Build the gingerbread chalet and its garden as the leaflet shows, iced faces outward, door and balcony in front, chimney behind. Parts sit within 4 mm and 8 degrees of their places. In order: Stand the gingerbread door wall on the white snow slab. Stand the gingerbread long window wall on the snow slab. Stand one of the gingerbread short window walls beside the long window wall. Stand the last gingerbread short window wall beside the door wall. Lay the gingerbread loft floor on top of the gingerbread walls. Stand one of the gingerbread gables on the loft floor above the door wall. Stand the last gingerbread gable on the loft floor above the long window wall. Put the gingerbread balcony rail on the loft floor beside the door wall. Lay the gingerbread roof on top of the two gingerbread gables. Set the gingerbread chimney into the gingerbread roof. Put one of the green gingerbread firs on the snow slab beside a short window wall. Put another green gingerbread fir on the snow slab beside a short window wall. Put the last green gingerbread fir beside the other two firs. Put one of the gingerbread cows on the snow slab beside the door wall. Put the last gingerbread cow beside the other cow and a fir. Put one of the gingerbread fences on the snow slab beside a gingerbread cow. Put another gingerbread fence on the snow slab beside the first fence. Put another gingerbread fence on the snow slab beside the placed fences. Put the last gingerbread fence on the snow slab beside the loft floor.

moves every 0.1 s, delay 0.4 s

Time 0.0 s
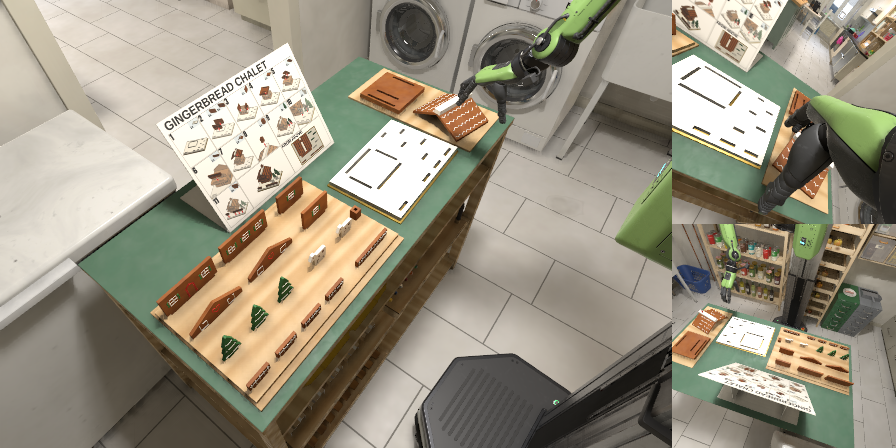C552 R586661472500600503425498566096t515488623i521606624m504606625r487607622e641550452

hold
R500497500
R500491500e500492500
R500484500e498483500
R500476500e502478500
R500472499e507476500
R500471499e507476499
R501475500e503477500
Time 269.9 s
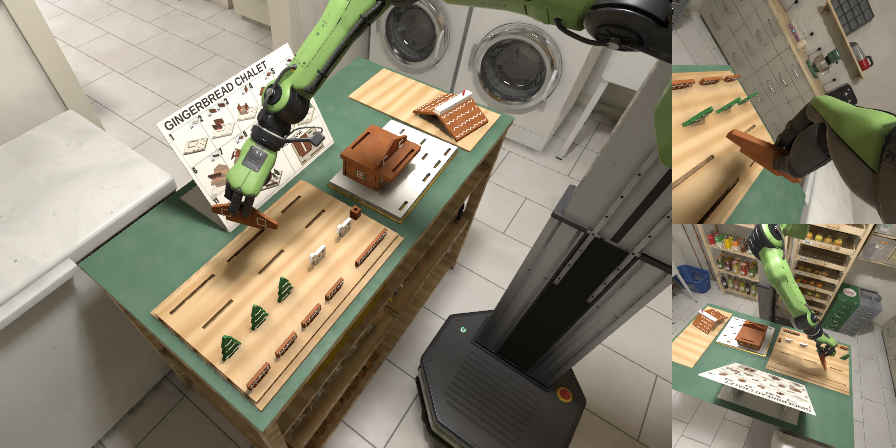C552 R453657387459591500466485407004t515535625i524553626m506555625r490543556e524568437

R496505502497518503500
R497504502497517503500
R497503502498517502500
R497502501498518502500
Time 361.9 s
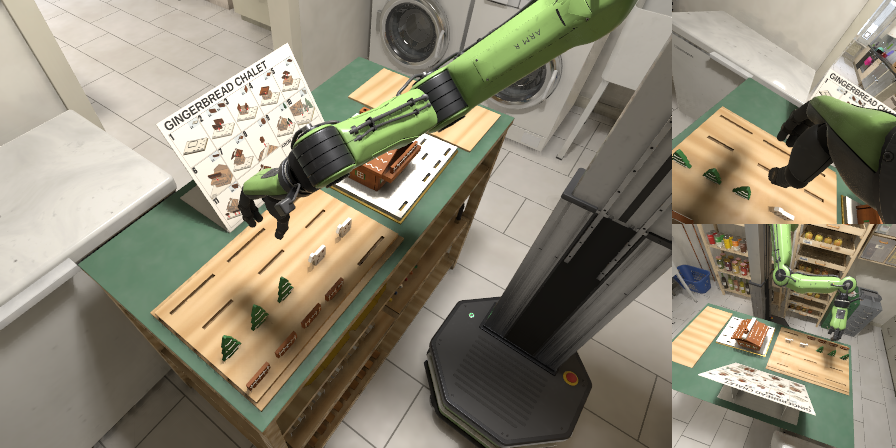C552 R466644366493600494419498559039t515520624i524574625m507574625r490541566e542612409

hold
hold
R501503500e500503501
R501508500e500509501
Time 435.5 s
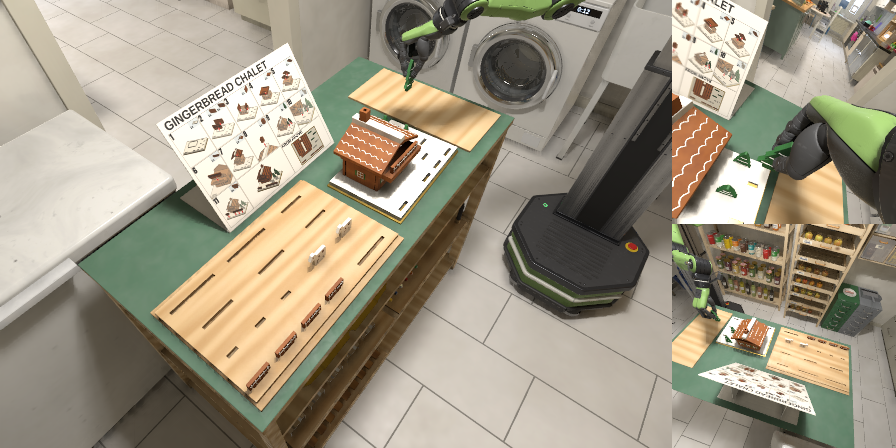C552 R544654502493599487423502564004t515534624i524552626m506554625r490543556e634620528

R500519500e499520500
R500520500e500520500
R500520500e500520500
R500519500e500520500
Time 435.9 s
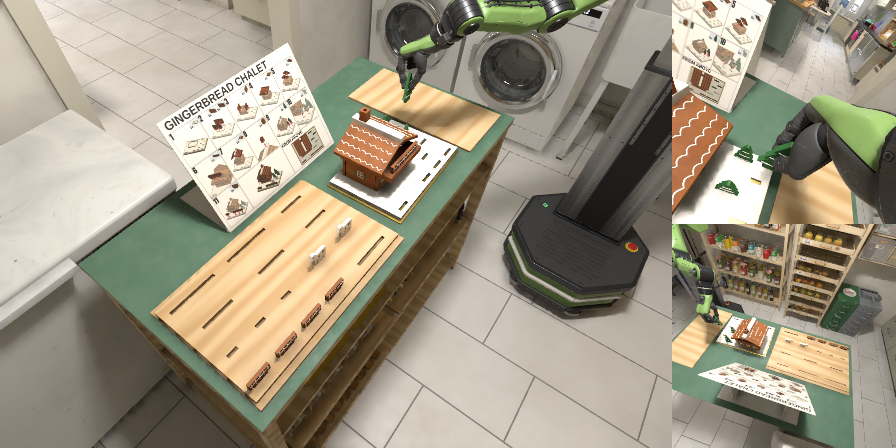C552 R544663502493599488423503564004t515534624i524552626m506554625r490543556e635629528

R501519500e500520500
R500519500e500519500
R500520500e500519500
R500519499e500519499
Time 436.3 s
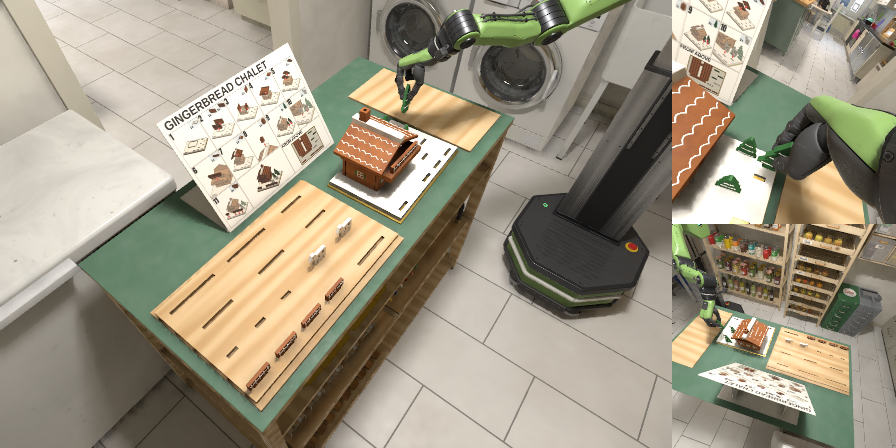C552 R544671502493599487423503564004t515534624i524552626m506554625r490543556e634637527

R501517499e500519500
R501514500e499518500
R500510500e499514500
R500505500e499507499
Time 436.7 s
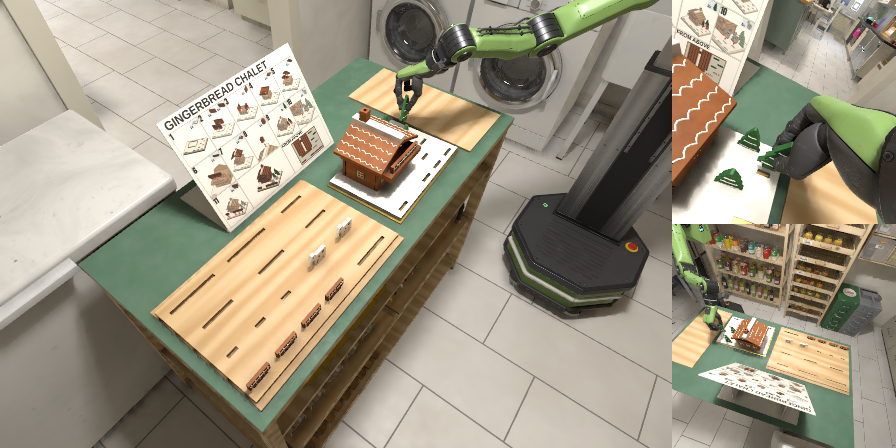C552 R544680502493599487423502564004t515534624i524552626m506554625r490543556e634646528

R500501500
hold
hold
hold
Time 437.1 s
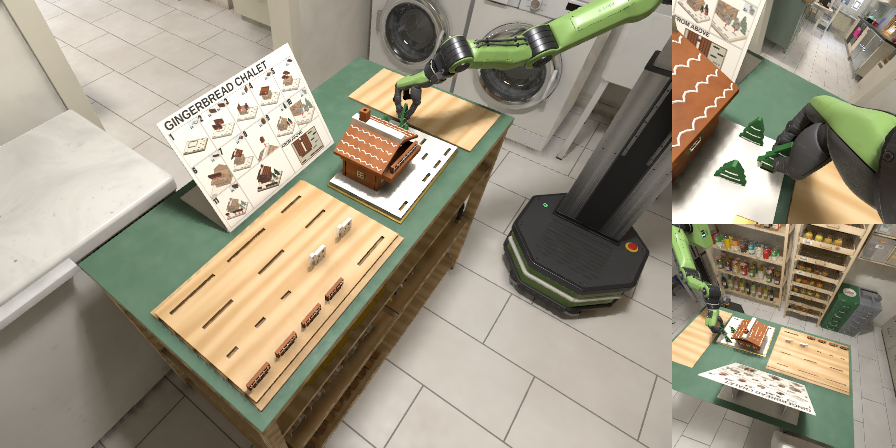C552 R544686502493599488423503564004t515534624i524552626m506554625r490543556e634653528

R500501500
R500501500500500499500
R500502500
R500502501
R500502501500500499500
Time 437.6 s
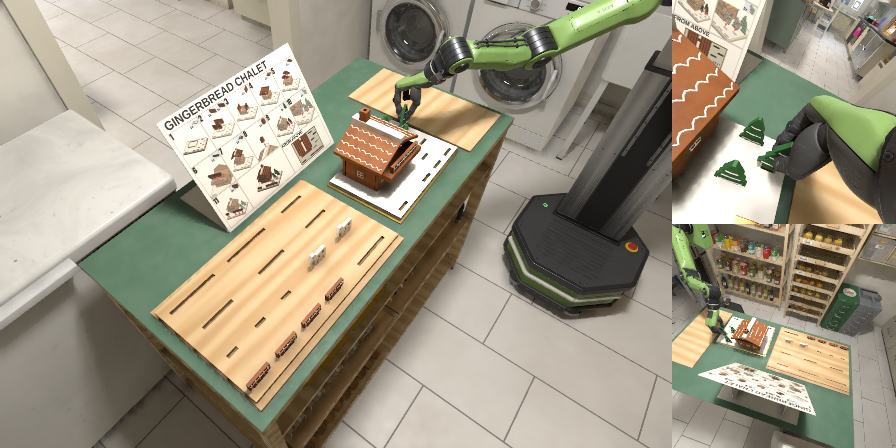C552 R544686502493599488423502564004t515534624i524552626m506554625r490543556e634653528

hold
R500500500
hold
R500500500
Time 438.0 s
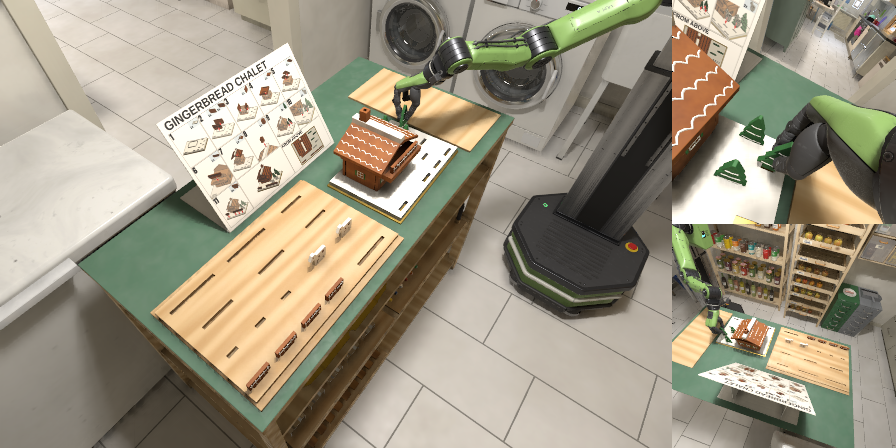C552 R544687502494599488423503564004t515534624i524552626m506554625r490543556e634653527

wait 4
R501500501
hold
hold
R500500500
hold
hold
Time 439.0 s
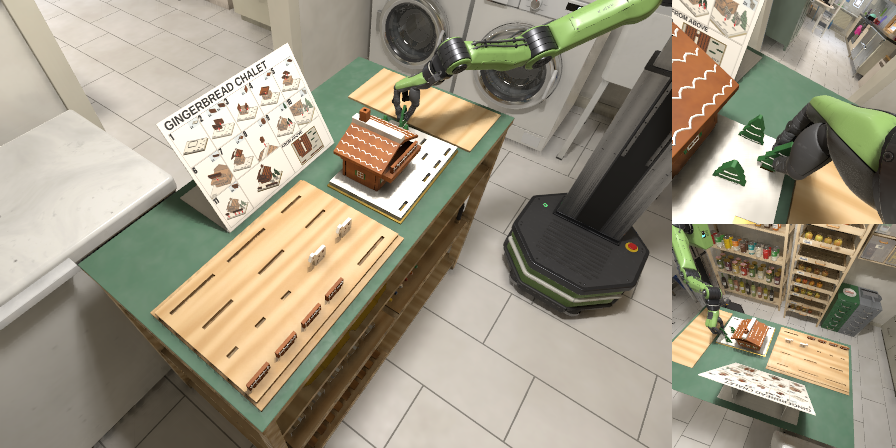C552 R544687502494599488423504564004t515534624i524552626m506554625r490543556e634653527

hold
R500501500
R500503500e500504500
R501504500e500505500
R501503500e500505500
R500503500e500504500
R500504500e500505500
R500504500e500505500
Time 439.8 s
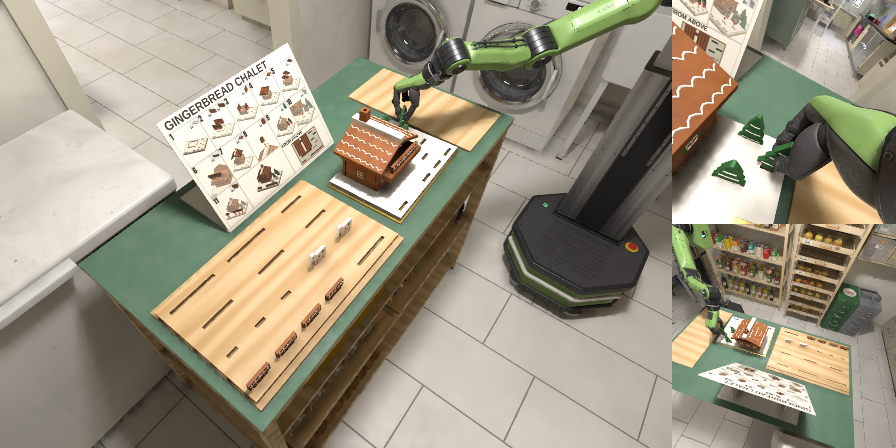C552 R544688502494599488423504564004t515534624i524552626m506554625r490543556e634653527

R500504500e500505500
R500504500e500505500
R501504500t501509498i499494498
R501503500
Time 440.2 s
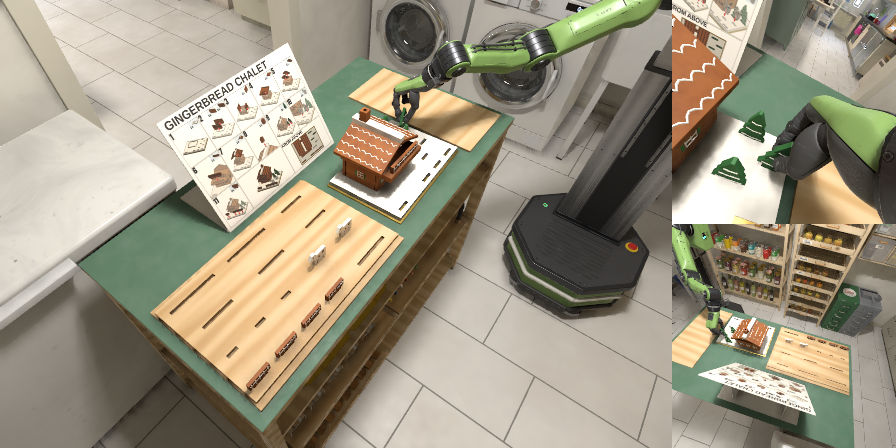C552 R544690502494599488423504564004t515534624i524552626m506554625r490543556e634655527

R500503500
R500503501500501500500e500503500
R500500500500500500500e500500500
R500499500
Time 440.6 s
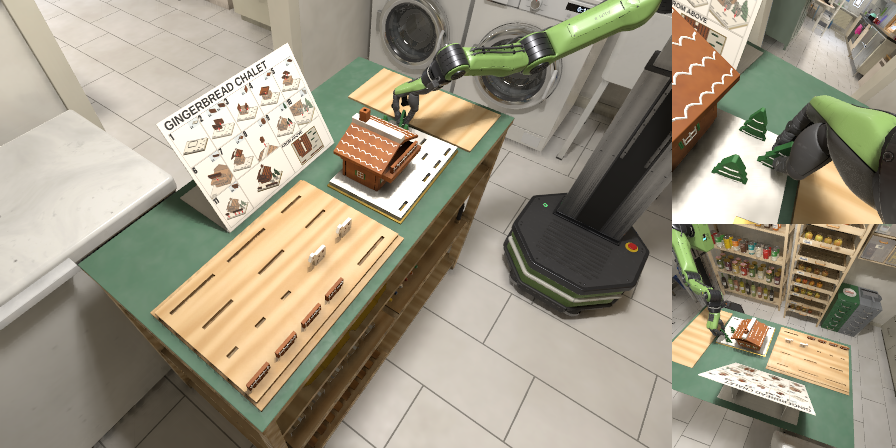C552 R544692502494599488423504564004t515534624i524552626m506554625r490543556e634657527

hold
hold
hold
Rt501507498i499496498m500498499
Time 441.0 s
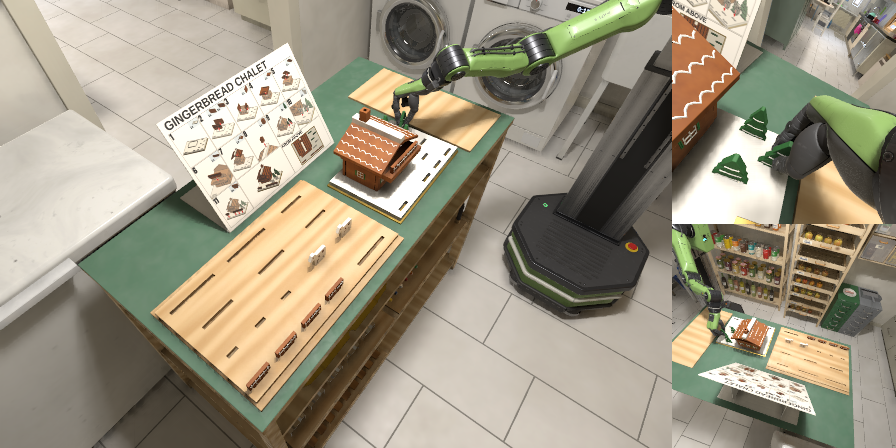C552 R544692502494599488423504564004t515534624i524552626m506554625r490543556e634658527

Rt500502500i500499500m500499500
Rt500499500i500501500m500501500
Rt500498500i500502500m500502500
Rt500497500i500506501m500503500
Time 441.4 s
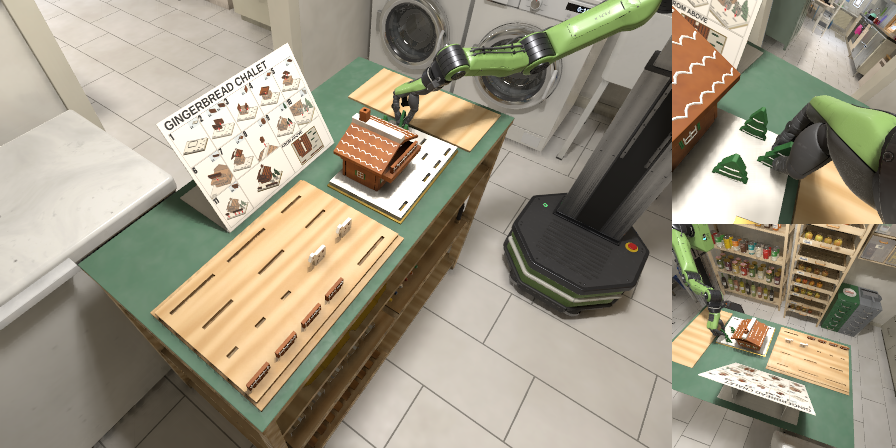C552 R544692502494599488423504564004t515534624i524552626m506554625r490543556e634657527

Rt500496500i500505500m500505500
Rt500490499i500515499m500512500r500498504
Rt500493500i499512499m500511500r500499505
Rt500496500r500499505
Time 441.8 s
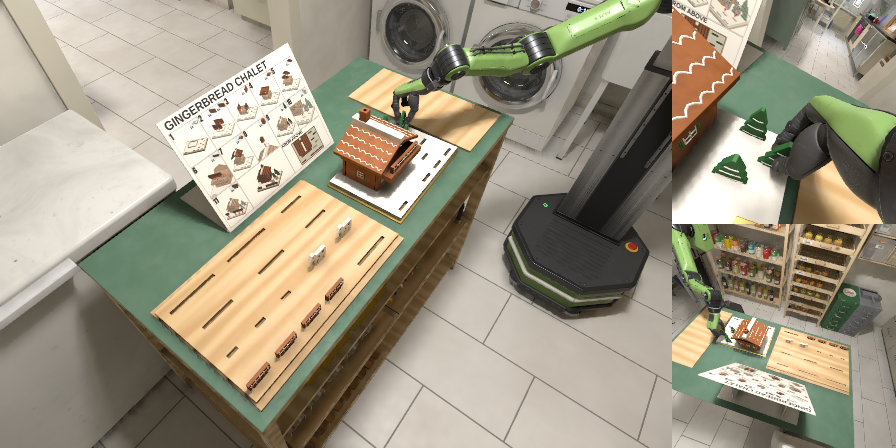C552 R544692502494599488423504564007t515532625i525553626m506555625r490543556e634657527

Rr500499506
Rt500501500
Rr500499504
hold
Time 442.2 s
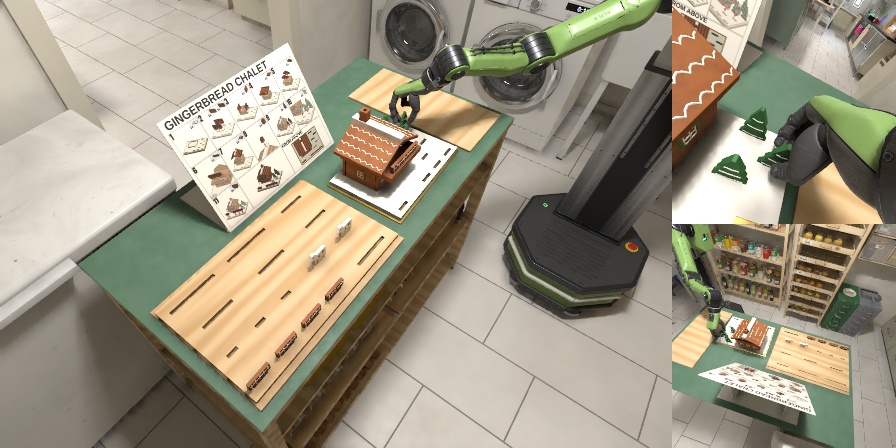C552 R544692502494599488423504564026t515525624i524566626m506566625r490542559e634657527

hold
hold
hold
R500500499
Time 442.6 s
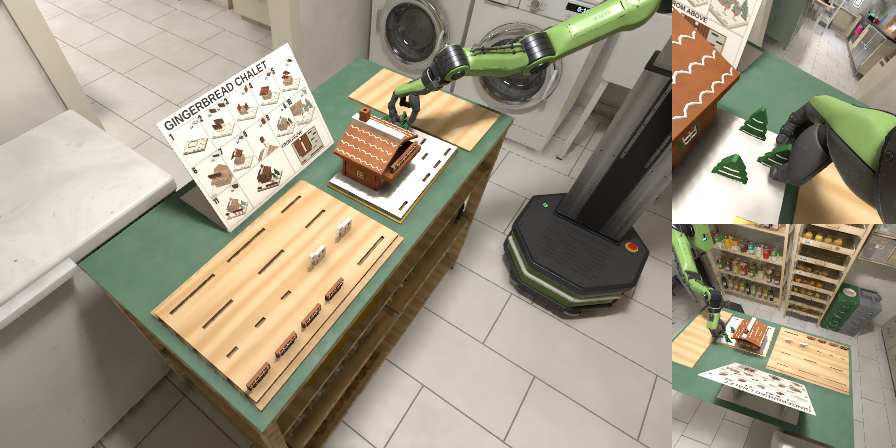C552 R544692502494599488423503564029t515524625i524569626m506568625r490540565e634657527

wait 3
R501498500
R501494500e500495500
R500488500e500488500
R500482500e500482500
R500478500e500479500
R500473500e499477500
R500475500e499478500
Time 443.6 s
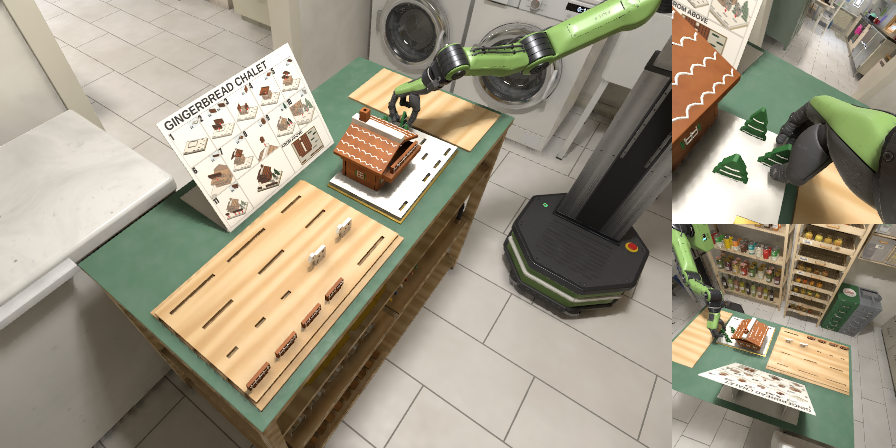C552 R544691502494599488423504564029t515525625i524569626m506568625r490540566e634657527

R500478500e500479500
R501480500e500480500
R500480499e500479500
R500479499e500479500
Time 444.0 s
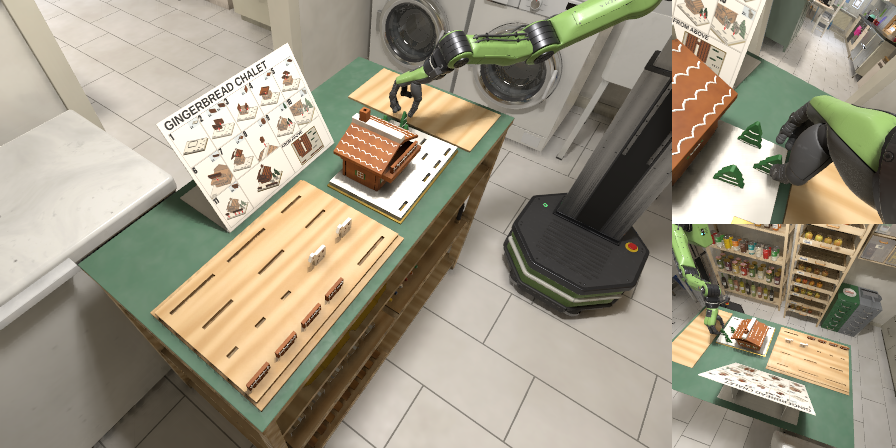C552 R544682502494599488423504564029t515525625i524569626m506568625r490540566e634648527

R500480500e500479500
R501478500e500479500
R501478500e500479500
R500479500e500479500
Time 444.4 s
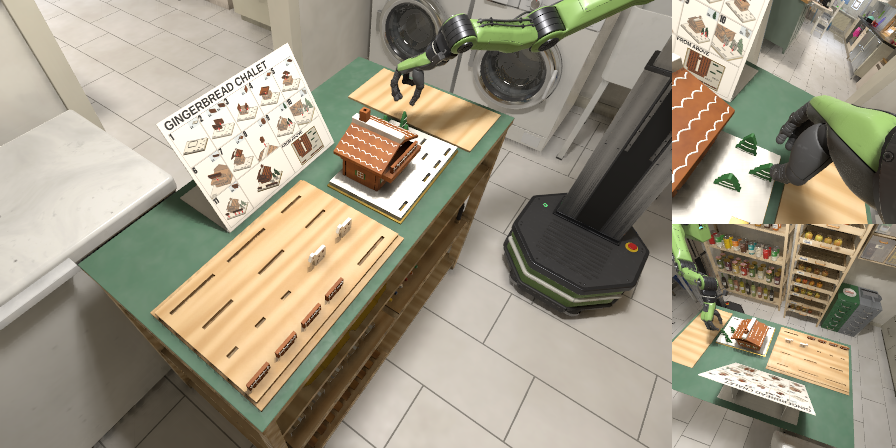C552 R544672502494599488423504564029t515525625i524569626m506568625r490540566e634639527

R500479500e500479500
R500479500e500479500
R500479500e500479500
R500480500e500479500
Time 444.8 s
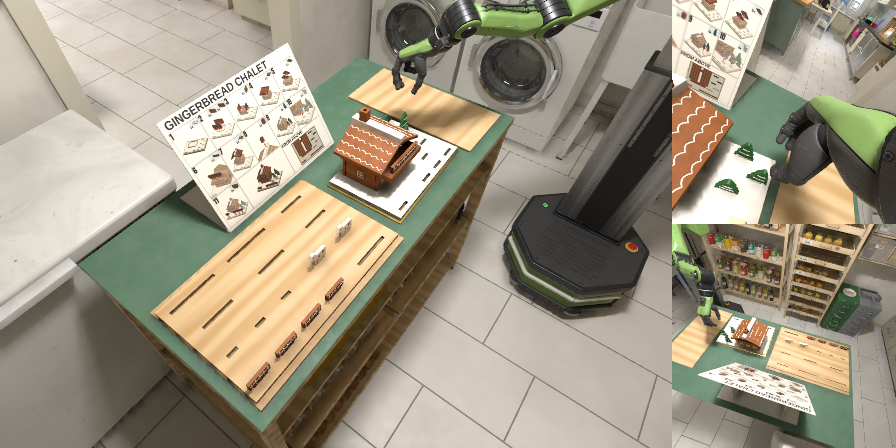C552 R544663502494599488423504564029t515525625i524569626m506568625r490540566e634630527

R500481500e500480500
R500486499e501482500
R501493499e501489500
R501498500
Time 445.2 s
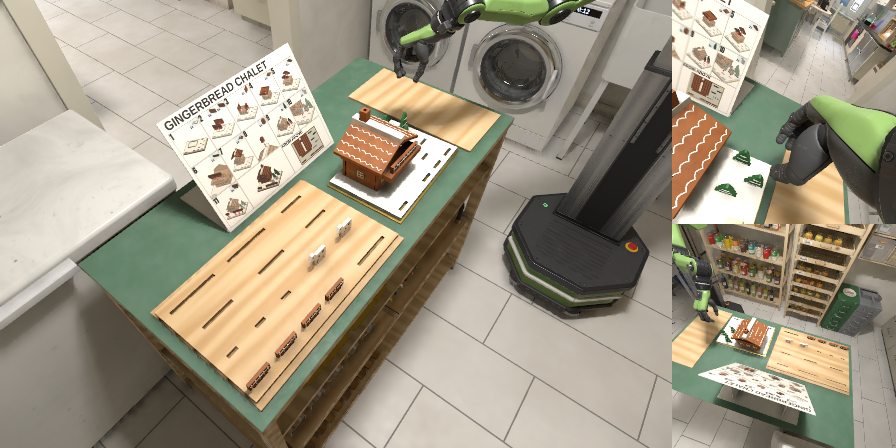C552 R544654502494599488423504564029t515525625i524569626m506568625r490540566e634621527

hold
hold
hold
hold
